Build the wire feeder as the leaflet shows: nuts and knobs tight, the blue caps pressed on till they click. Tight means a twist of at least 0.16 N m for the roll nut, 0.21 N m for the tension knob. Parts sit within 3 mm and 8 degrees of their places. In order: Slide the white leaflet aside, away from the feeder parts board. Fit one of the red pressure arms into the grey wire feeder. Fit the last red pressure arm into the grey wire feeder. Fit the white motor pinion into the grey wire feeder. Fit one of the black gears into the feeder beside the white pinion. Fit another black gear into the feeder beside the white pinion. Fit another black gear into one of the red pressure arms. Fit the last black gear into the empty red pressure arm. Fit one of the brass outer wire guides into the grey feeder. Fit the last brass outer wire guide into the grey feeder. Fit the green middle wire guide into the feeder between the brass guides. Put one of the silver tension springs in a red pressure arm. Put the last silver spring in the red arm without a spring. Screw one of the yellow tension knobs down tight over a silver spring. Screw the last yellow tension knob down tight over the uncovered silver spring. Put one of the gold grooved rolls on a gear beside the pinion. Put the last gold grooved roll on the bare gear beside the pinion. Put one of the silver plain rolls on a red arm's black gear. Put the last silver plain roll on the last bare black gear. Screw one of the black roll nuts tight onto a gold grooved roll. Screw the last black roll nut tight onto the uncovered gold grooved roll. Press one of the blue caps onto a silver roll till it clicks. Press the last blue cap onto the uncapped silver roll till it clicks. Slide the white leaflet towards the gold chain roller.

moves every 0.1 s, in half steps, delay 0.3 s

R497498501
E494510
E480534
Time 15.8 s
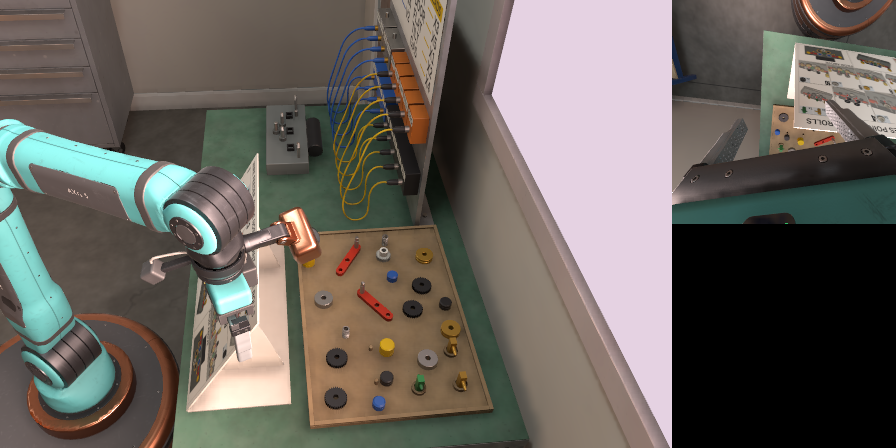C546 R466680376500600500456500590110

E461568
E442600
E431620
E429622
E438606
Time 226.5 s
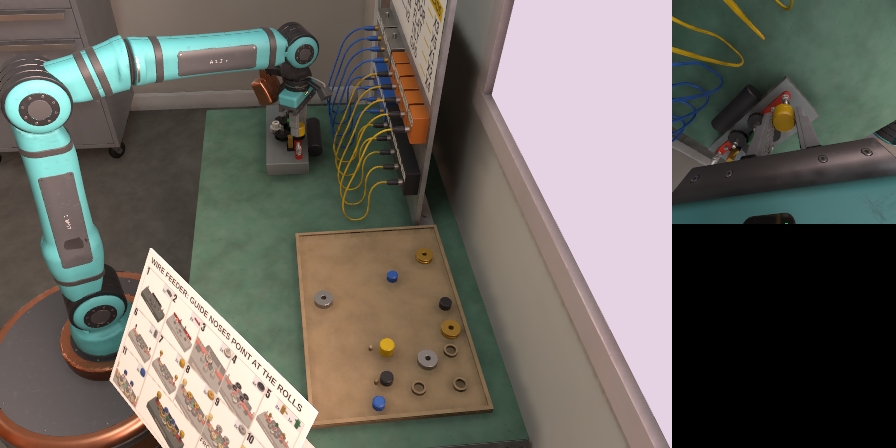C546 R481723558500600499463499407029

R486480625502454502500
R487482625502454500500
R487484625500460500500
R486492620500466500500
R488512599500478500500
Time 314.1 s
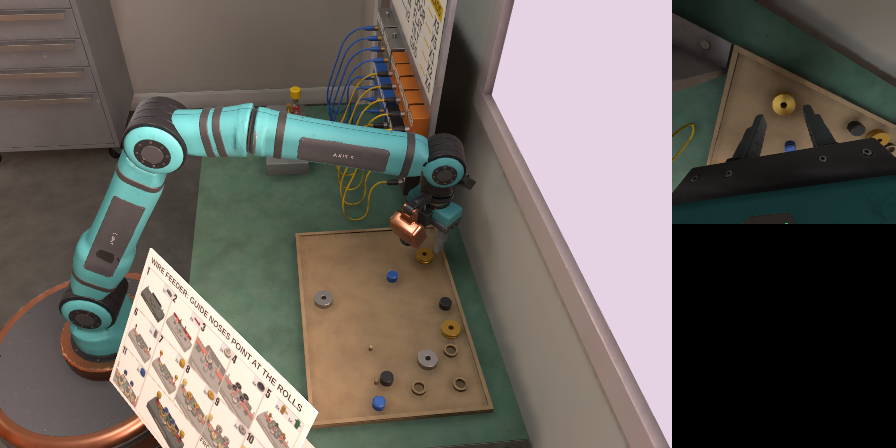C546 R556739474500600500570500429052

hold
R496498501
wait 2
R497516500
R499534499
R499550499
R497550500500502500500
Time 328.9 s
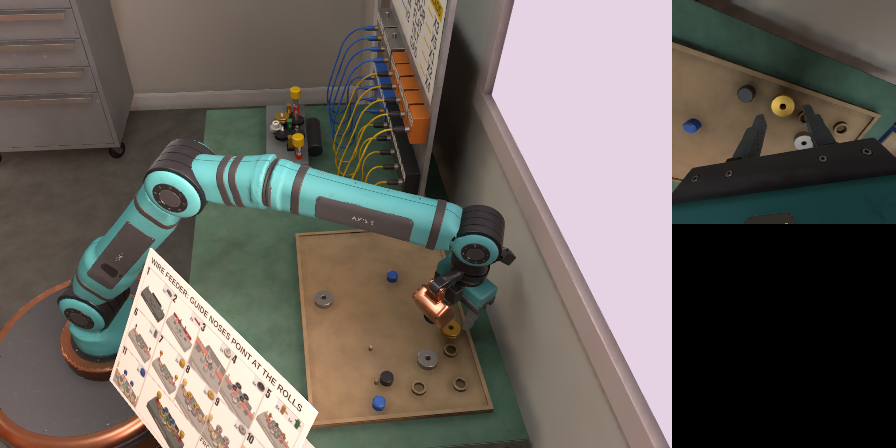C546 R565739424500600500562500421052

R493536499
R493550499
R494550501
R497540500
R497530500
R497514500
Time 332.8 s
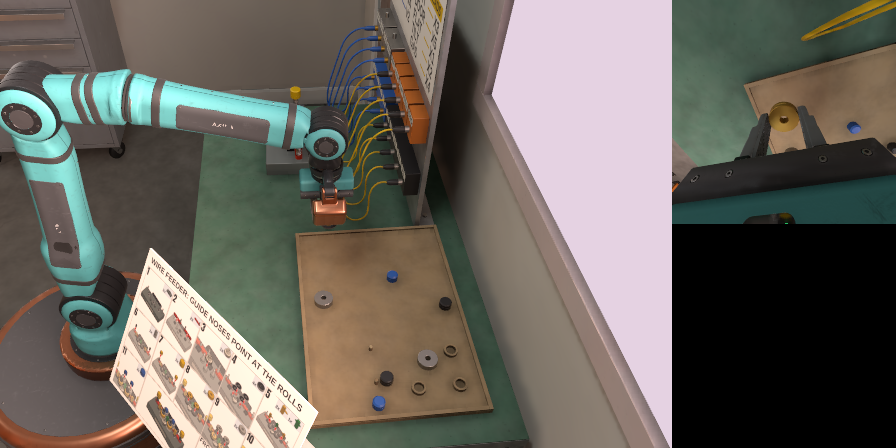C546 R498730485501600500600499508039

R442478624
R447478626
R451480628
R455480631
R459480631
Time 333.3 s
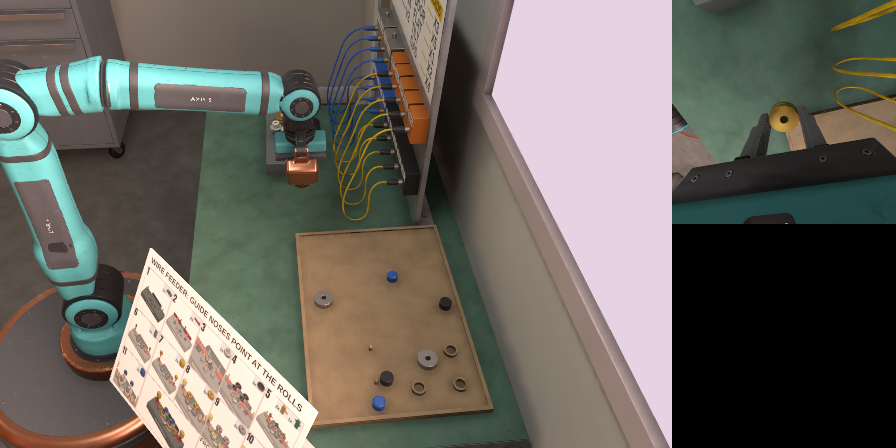C546 R484726512501600499600499508039

R463478631
R469480632
R471482634
R475488632
R480496625
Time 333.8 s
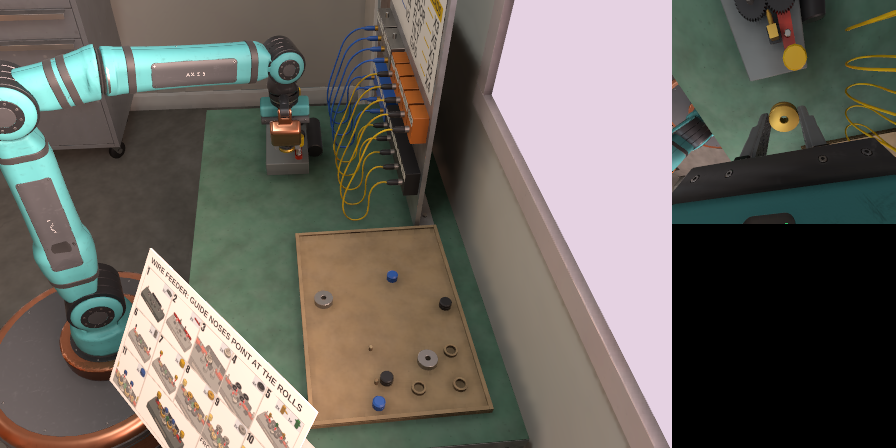C546 R474722540501600499600500508039

R486514599
R492532572
R495542538
R499540516
R500526504
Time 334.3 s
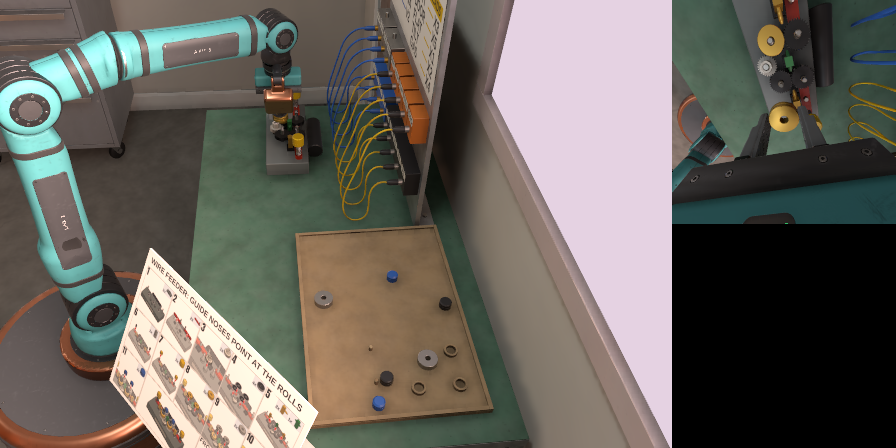C546 R469721568500600499600500508039

R500510500
hold
hold
hold
hold
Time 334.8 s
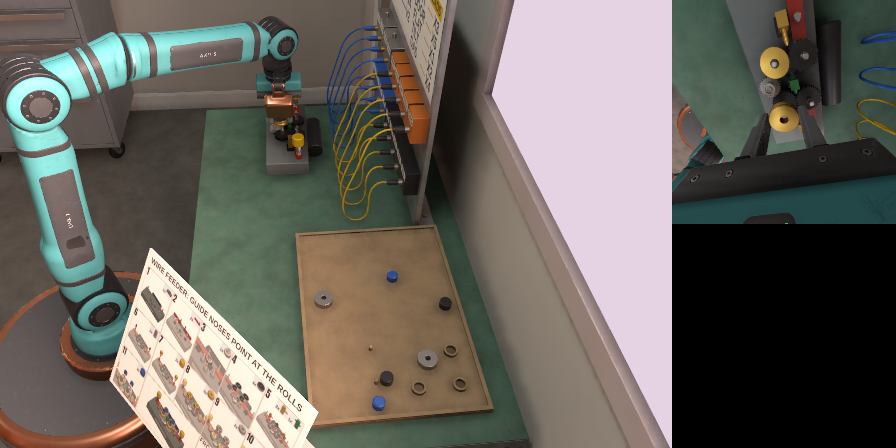C546 R469728573500600500600500508039

hold
R500498496
hold
R500498496
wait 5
R500506500
R500514500
R500520500
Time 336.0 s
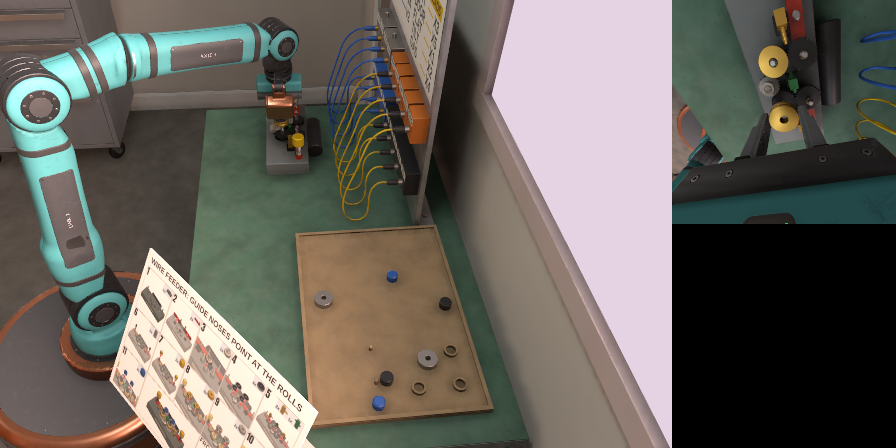C546 R469729572500600500600500508039

R500520500
R500524500
R500528500
R498526498
R498520498
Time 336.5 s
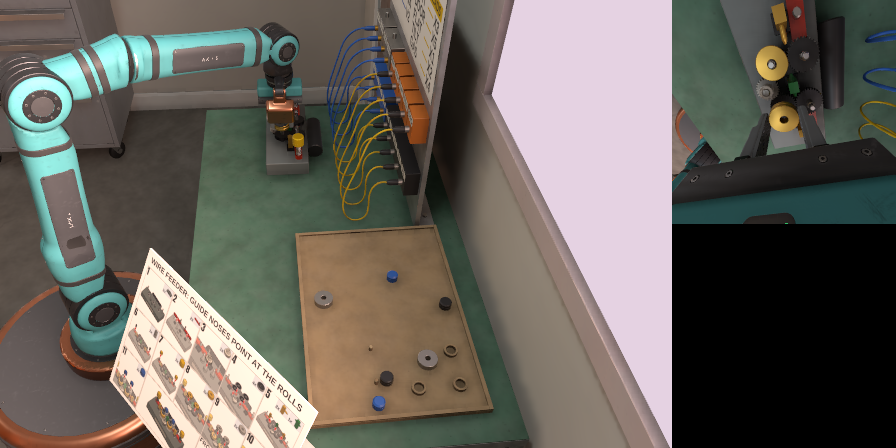C546 R469733573500600500600500508039

R498512498
hold
hold
hold
R498498498500500500510
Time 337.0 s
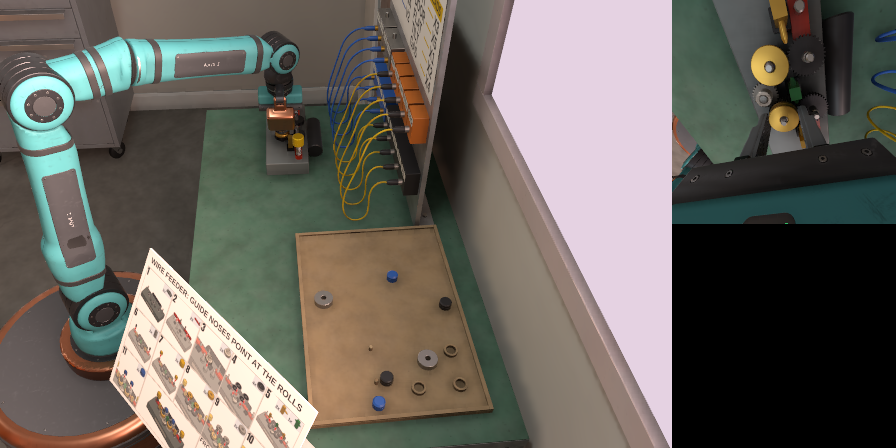C546 R469738573500600500600500508039

R498498498500500500508
hold
R500498498
R500488498
R500470498
R498444498
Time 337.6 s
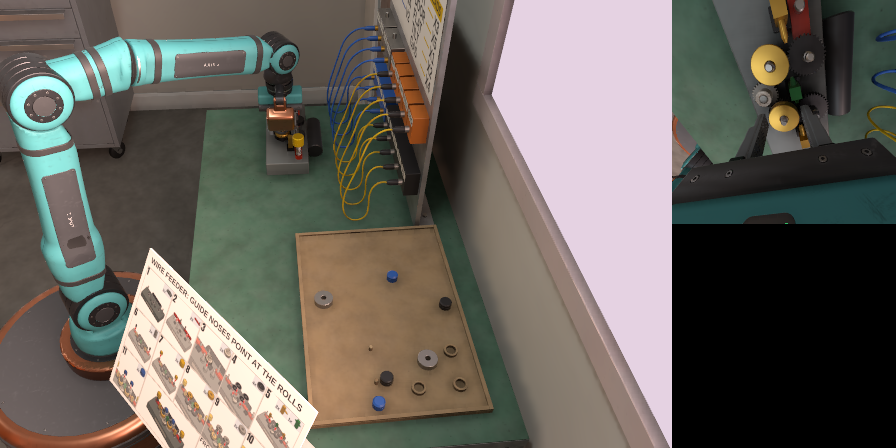C546 R469738573500600500600500508047

R498424498
R502420480500498500505
R510432453500496500500
R521456417500488500500
R530480390500478500500
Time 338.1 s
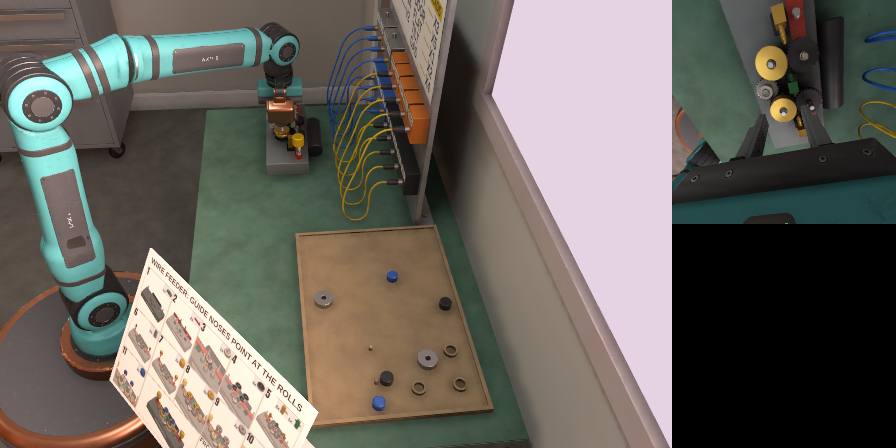C546 R469730572500600500600500508047

R533496377500468500500
R535504374500462500500
R537506377498456500500
R538508378498454499500
R539508378498452499500
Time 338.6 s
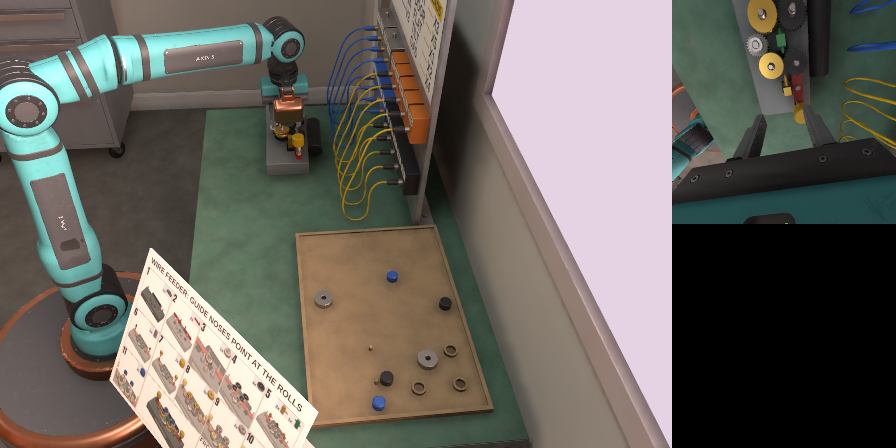C546 R474721555500600501598500520052

R540508378498452499500
R541506379499452497500
R545506380499454497500
R546506380498454499500
R548508382498454499500
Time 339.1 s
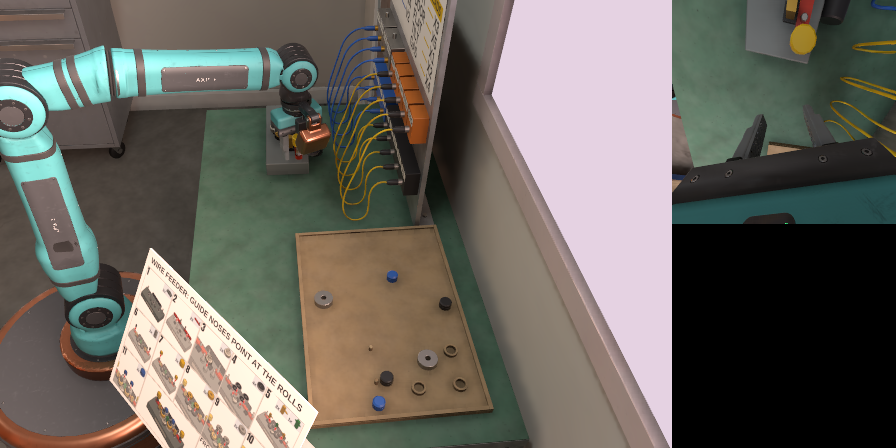C546 R483723529499600501586500552052

R548508383499452499500
R550508383499452499500
R551508383497452500500
R552508385497454499500
R554508386497454499500
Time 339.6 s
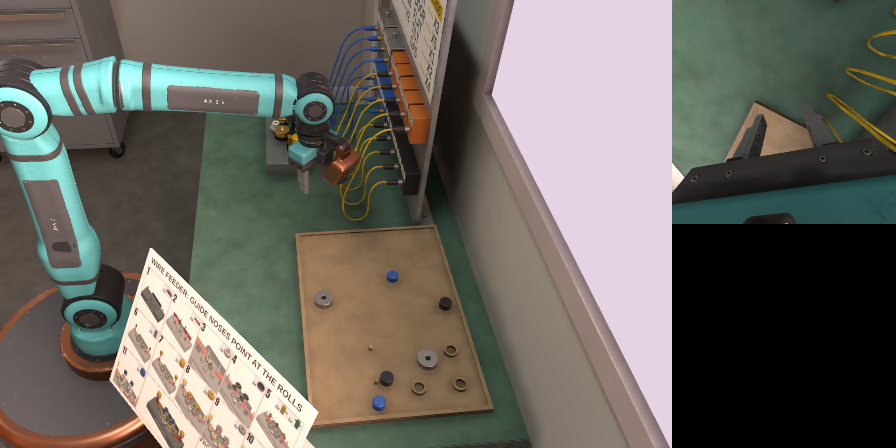C546 R493725503500600501562499578052

R556506386499452498500
R558508386499452498500
R559508389499452498500
R558508390498454499500
R559506391498454498500
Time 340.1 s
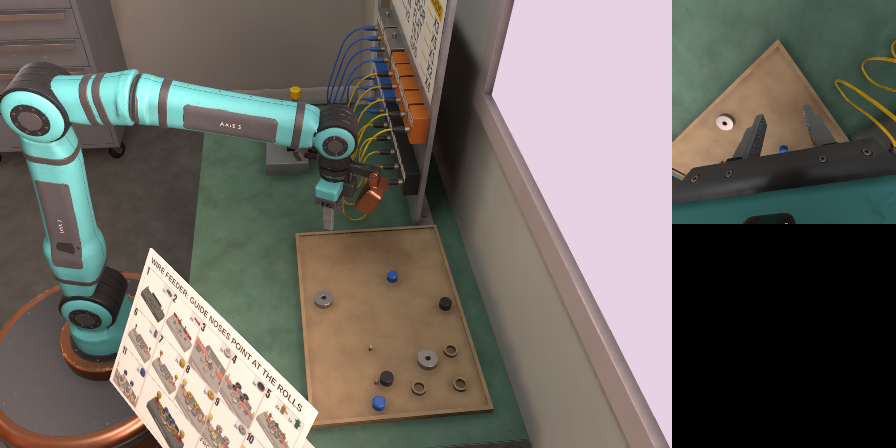C546 R505727477500600501530500595052

R561506392498454500500
R564506393498454500500
R566506393498454500500
R566506393500454498500
R566506395500452498500
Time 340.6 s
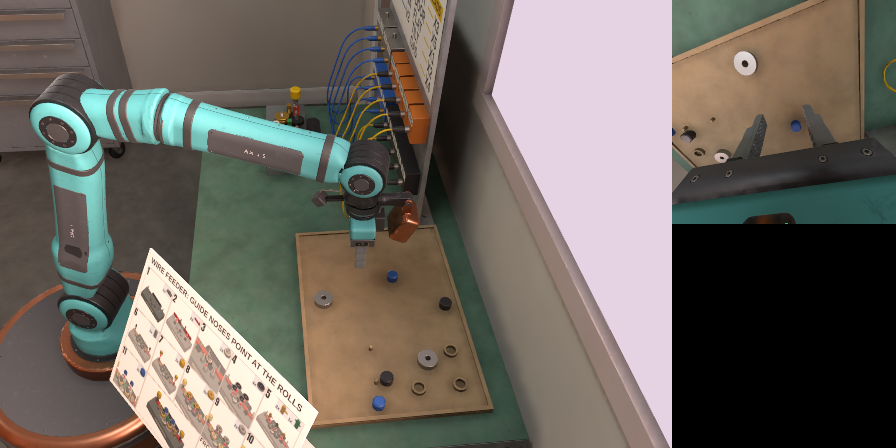C546 R519729453500600501494499600052

R568506396498452499500
R571506398498454499500
R572508397498460499500
R571514402500468500500
R562522411498478499500
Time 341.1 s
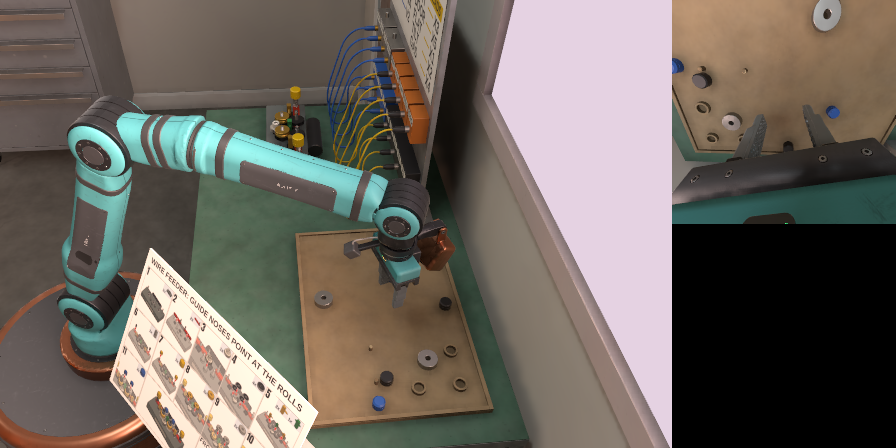C546 R534731429500600501459499591052

R548528433498486499500
R529532457
R516526479
R505514494
R500504500500500500500
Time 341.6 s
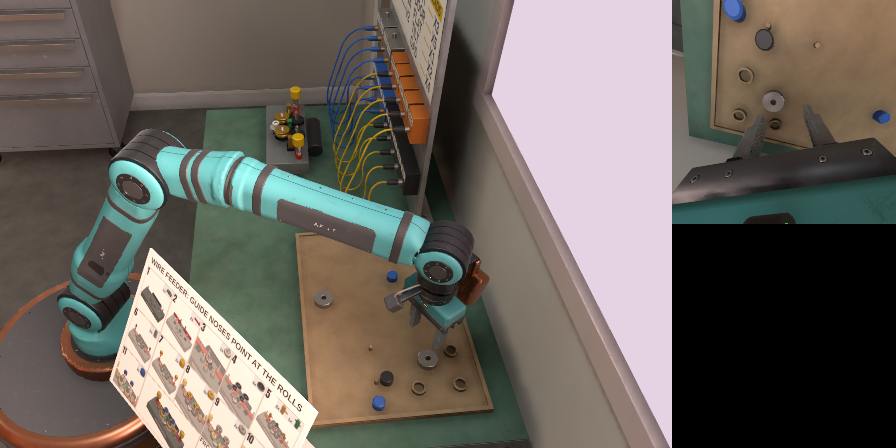C546 R549735409500600500439500579052

hold
hold
R497496500
hold
R496494502
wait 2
R496496502
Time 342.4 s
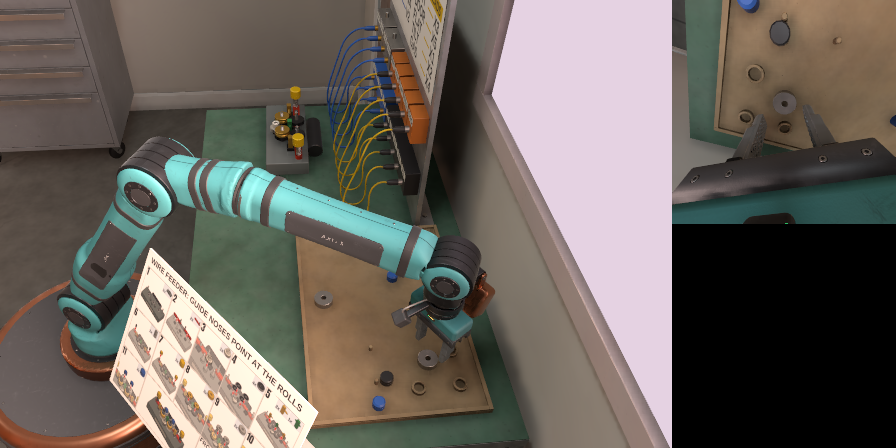C546 R551739406500600500438500579052

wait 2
R497516500
R494534501
R494550501
R494550501
R497540500
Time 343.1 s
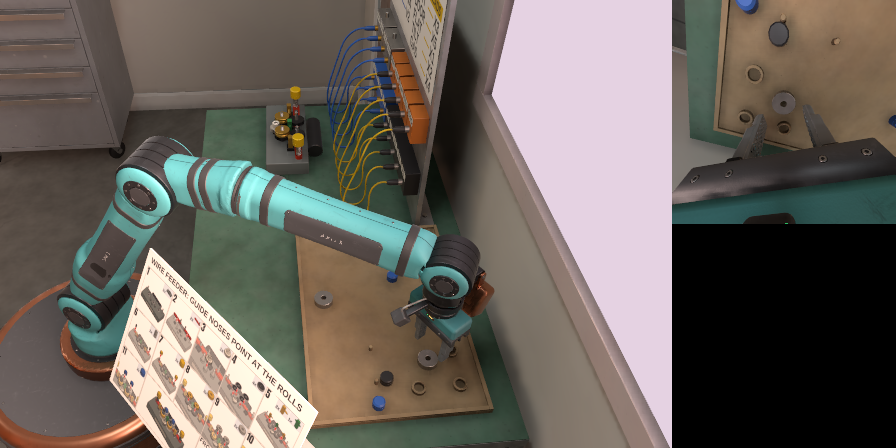C546 R551739406500600500438500579052

R497530500
hold
hold
hold
R497498500500500500460
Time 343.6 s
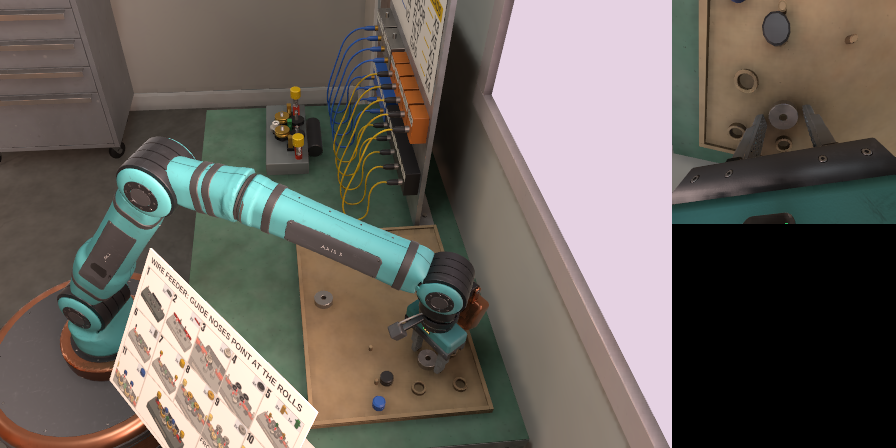C546 R550750406500600500438500579052

R497498500500500500460
R497498500500500500460
R497498500500500500490
R497498500500500500490
R497498500500500500490
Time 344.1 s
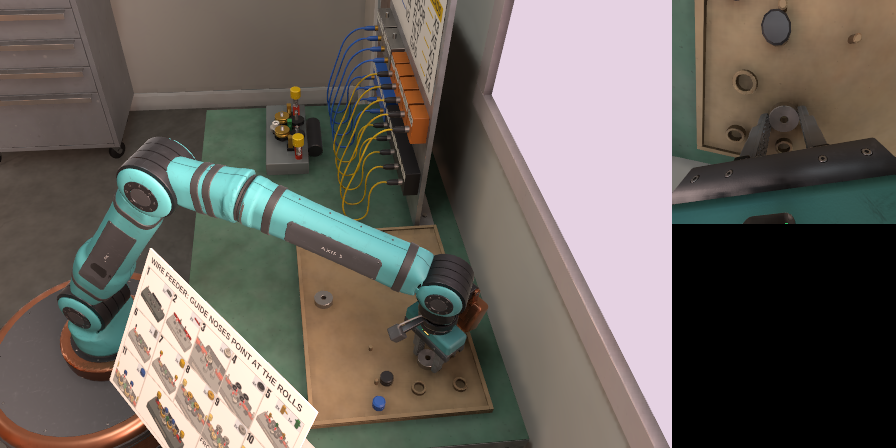C546 R550751406500600500438500579039

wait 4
R498478503
R494460505
R476442524498498499500
R453438544498492499500
R430448570498484499500
R417460584500474500500
R414474592502466501500
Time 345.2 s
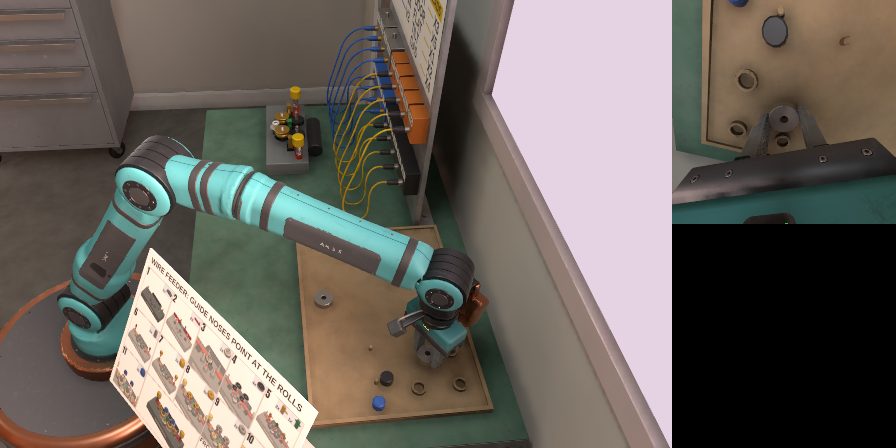C546 R549746407500600500438500579039

R417480592501458501500
R422482592500456500500
R424482590500454500500
R427480590502454499500
R430482591503454501500
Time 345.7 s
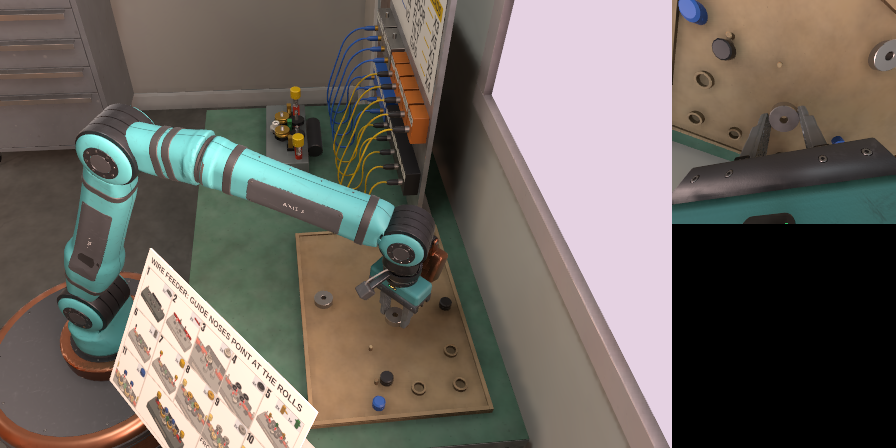C546 R533738425500600500424500564039

R432482593501454502500
R433482595501454502500
R435482596500454500500
R438482598502454499500
R440482598502454500500
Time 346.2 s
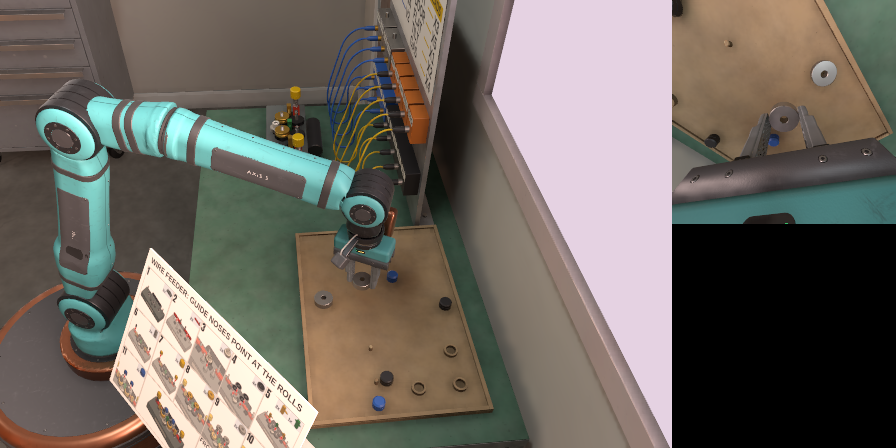C546 R517735445500600500406500534039

R443480600500454500500
R444480602500454500500
R447482603500454500500
R449482604502454500500
R451482606502454502500
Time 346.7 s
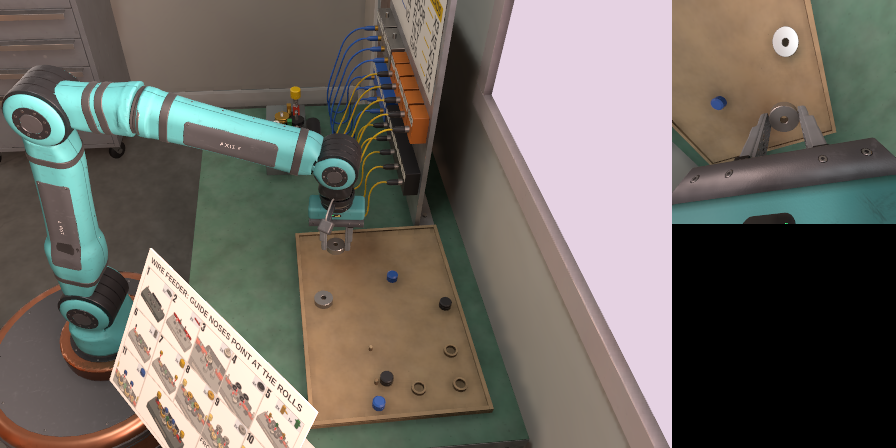C546 R504732466501600500400500499039

R455480607502454500500
R456482608502454501500
R460482609502454501500
R462482608500454500500
R466480609500454500500
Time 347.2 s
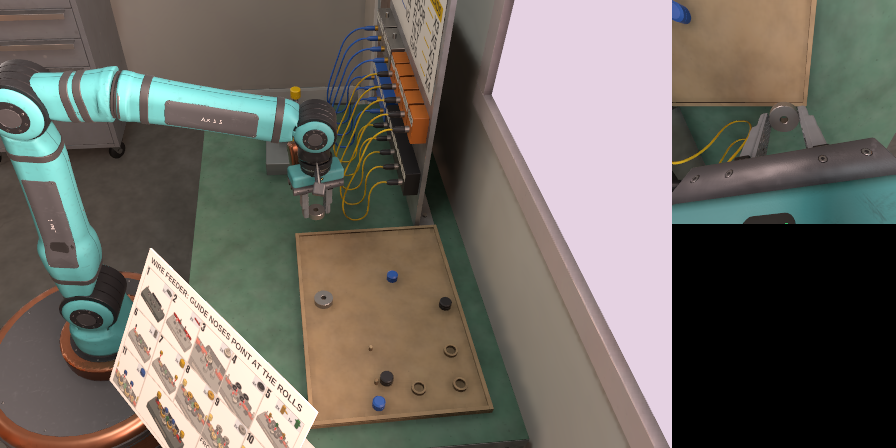C546 R493729489500600499407500464039

R468480611500454500500
R471482611502454501500
R473482612501454501500
R476482613501454501500
R478482613501454502500
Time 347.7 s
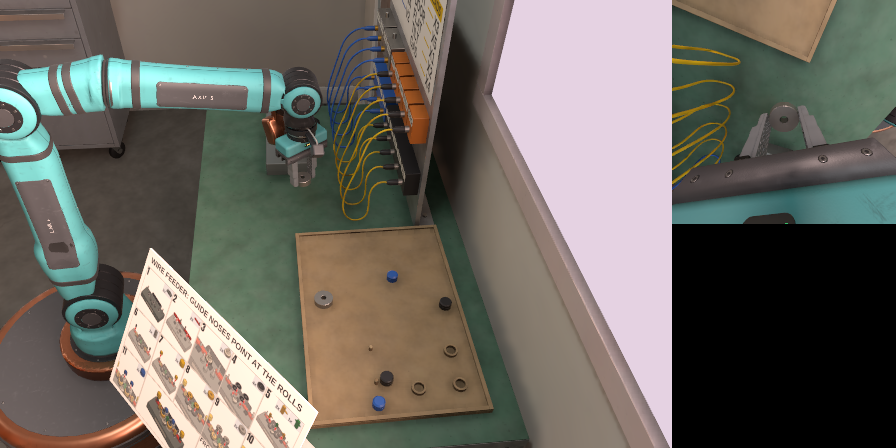C546 R485725513501600499425500434039

R480484614503454500500
R483482615502454499500
R484482615502454499500
R488482615500454500500
R491484616501454502500
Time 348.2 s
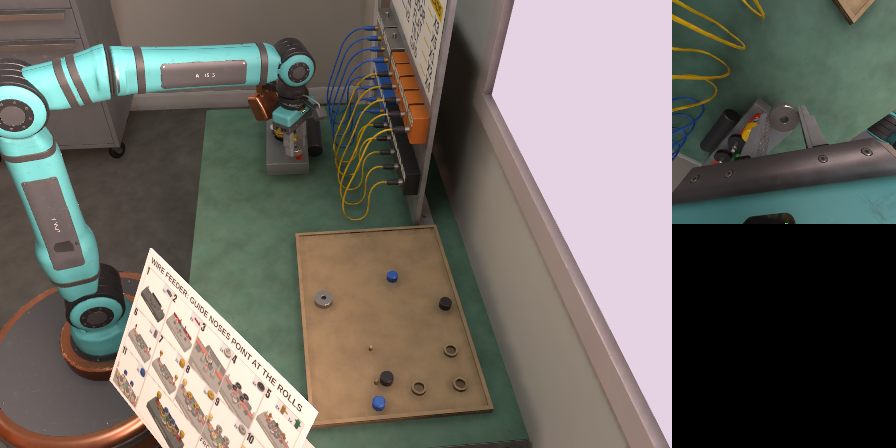C546 R480722537500600499453499412039

R494484616501454502500
R497484621502456500500
R497484626502462500500
R498494622502470500500
R501508608502480500500
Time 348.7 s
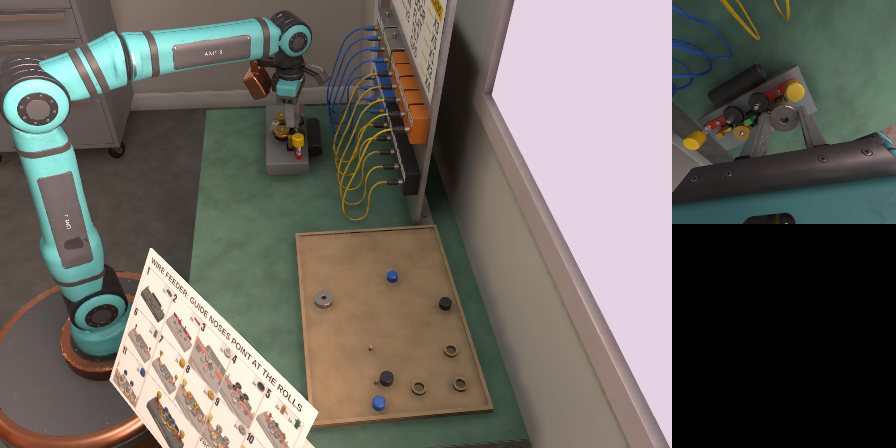C546 R477719563500600499487499401039

R501532576
R501550544
R501554516
R500544504
R500526498500500500500
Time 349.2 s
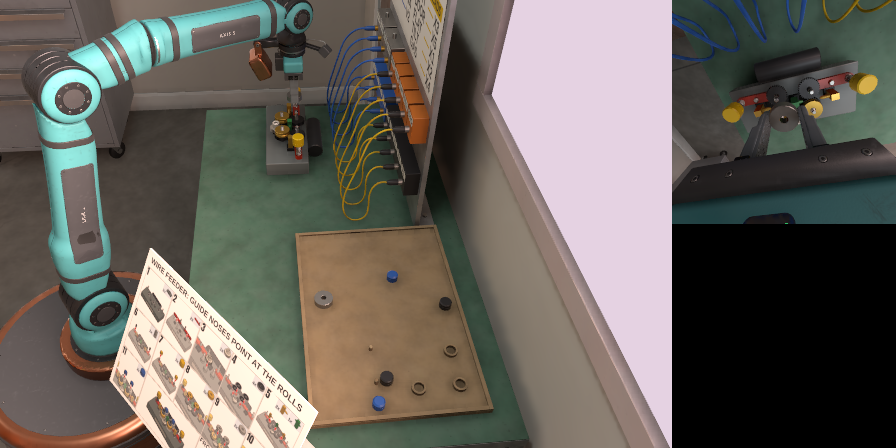C546 R477720588500600500508500400039

hold
hold
hold
hold
hold
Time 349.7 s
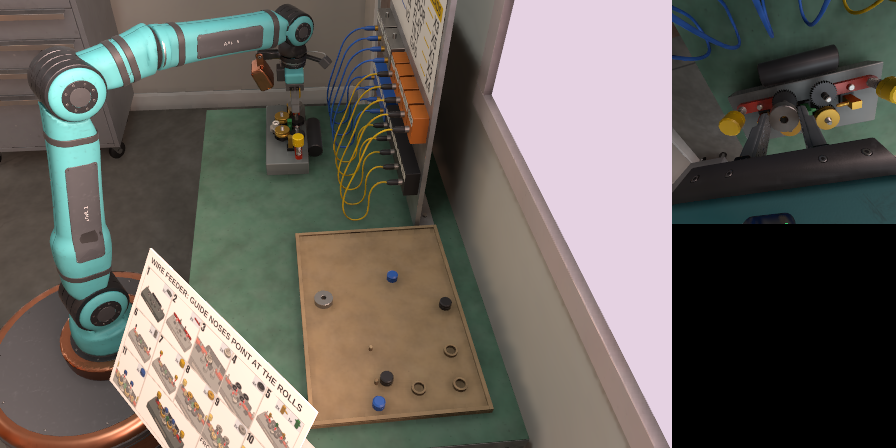C546 R477729590500600500508500400039

hold
R500498496
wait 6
R500504498
R500512498
R500518496
R500520498
R498522498
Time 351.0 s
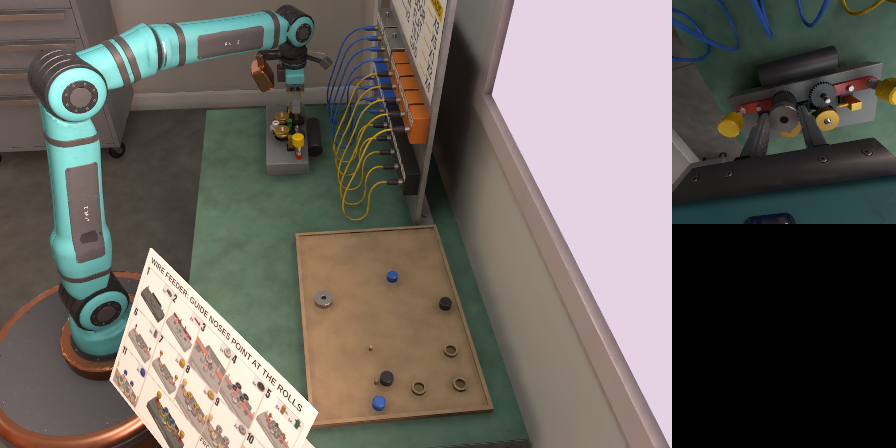C546 R478729590500600500508500400039

R498526498
R498524498
R498520498
hold
R498502498
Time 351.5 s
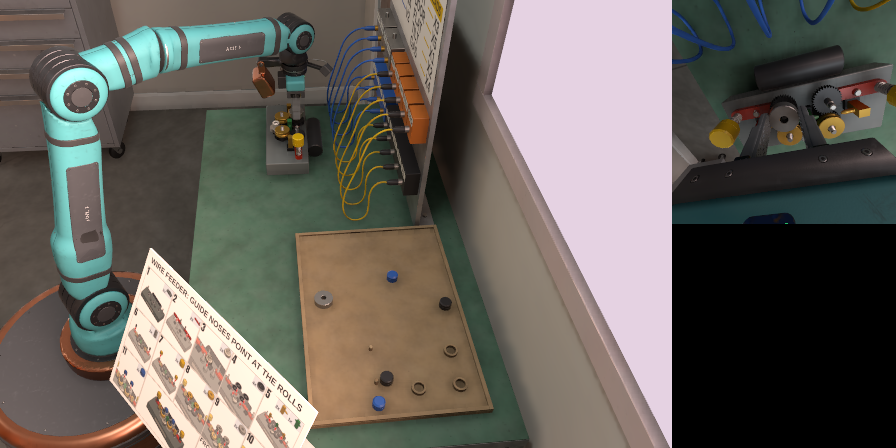C546 R478735590500600500508500400039

hold
hold
R498498498500500500510
R498498498500500500508
hold
hold
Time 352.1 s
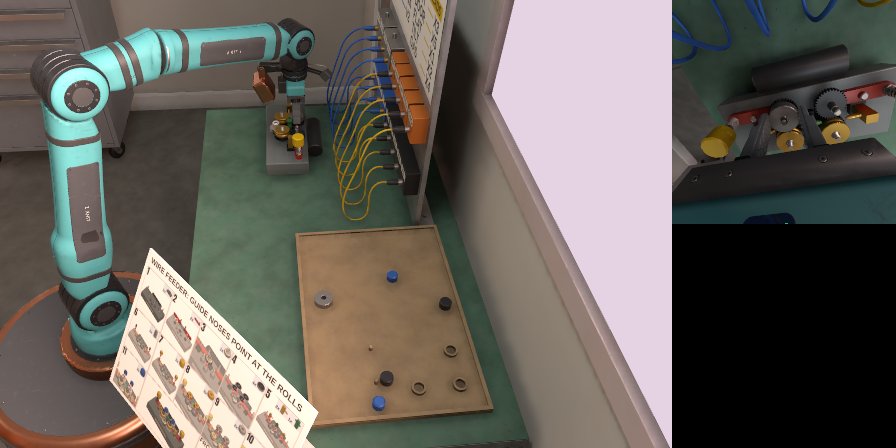C546 R478738590500600500508500400039

R500488498
R500470498
R498446496
R499428492
R502426472500502500505
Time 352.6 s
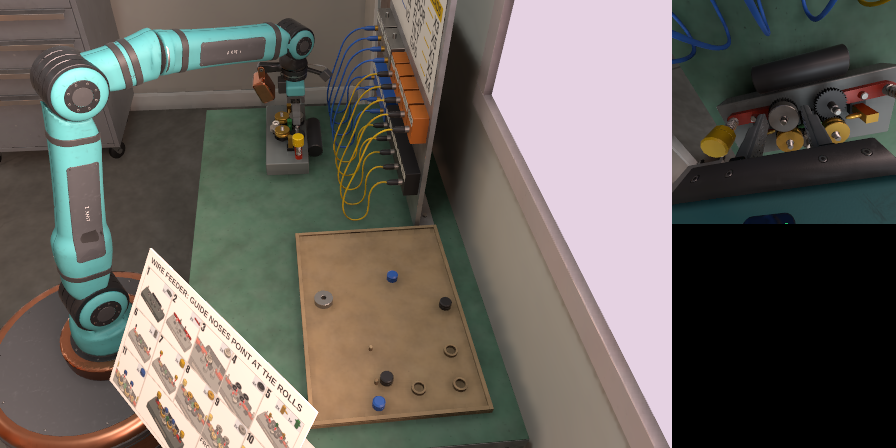C546 R478737590500600500508500400047

R507440438500504500500
R513460405500510500500
R516478381500514500500
R517490371500520500500
R516498366500524500500
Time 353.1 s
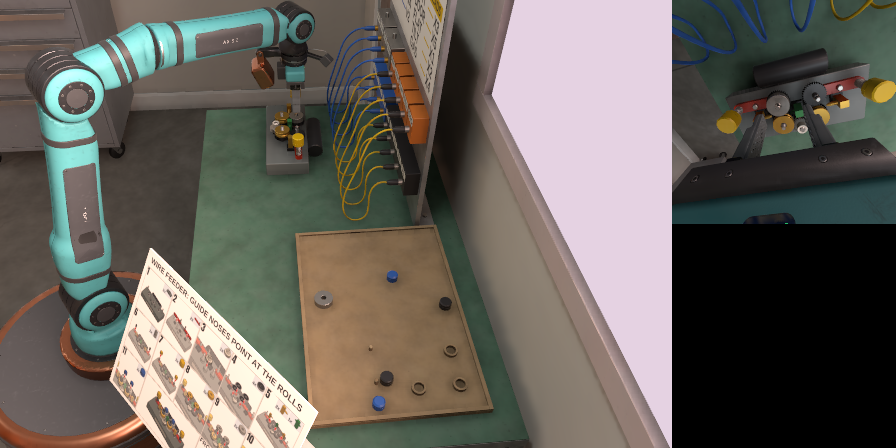C546 R479725585500600500507500400052

R516500364500526500500
R517500363498526500500
R518500364498526500500
R519500365498526500500
R518498366498526498500
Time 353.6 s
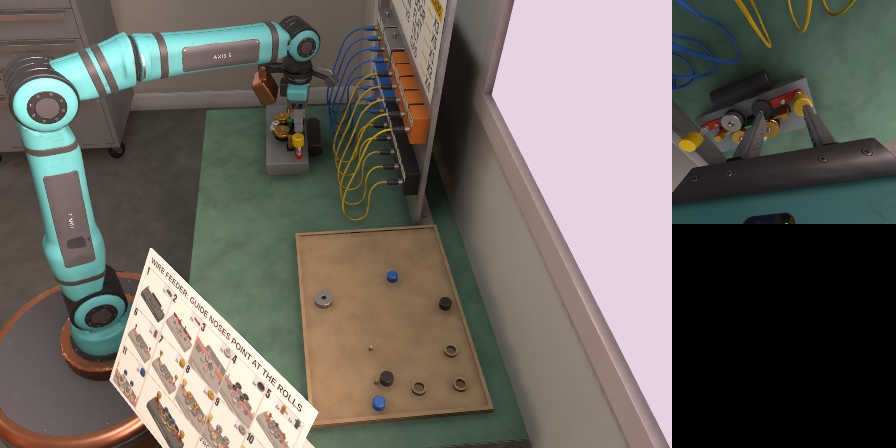C546 R482722558500600501493501400052

R519500366498526498500
R517500364498526499500
R516500365500526500500
R518500366500526500500
R517500366498526501500
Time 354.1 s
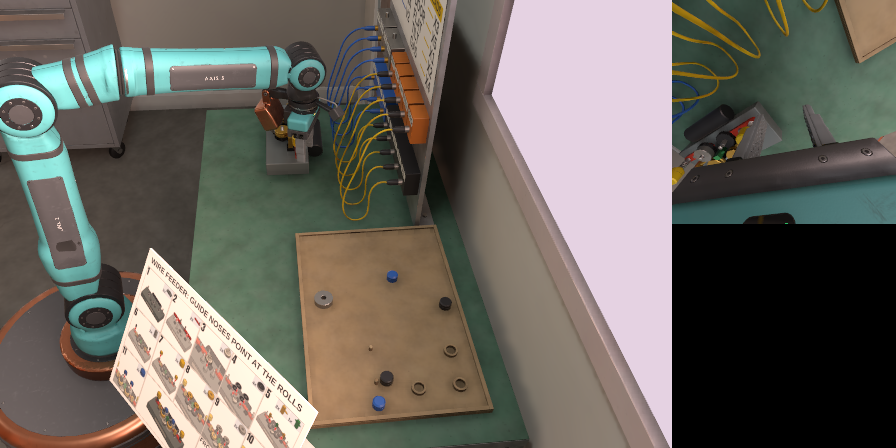C546 R487722529500600500473500404052

R518500365497526499500
R517500365497526499500
R517500366497526499500
R517502367497526499500
R518502365497526499500
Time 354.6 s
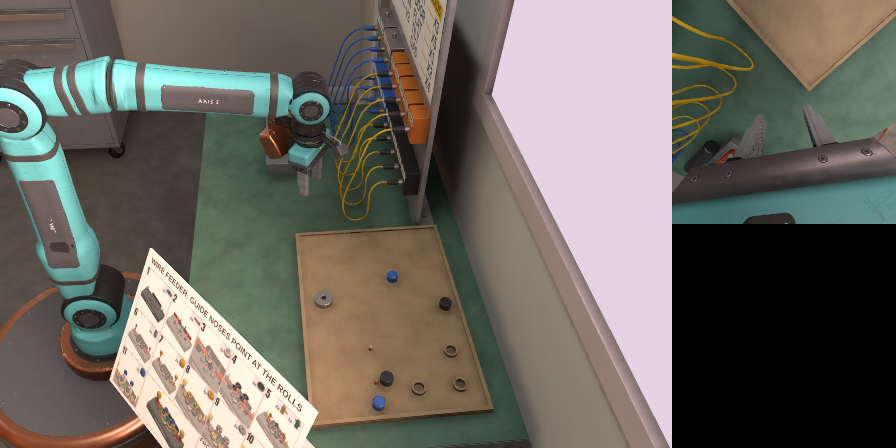C546 R491723499500600501455501411052

R518500365497526499500
R519500365497526500500
R517502367497524500500
R517512375500520500500
R514526392500514500500
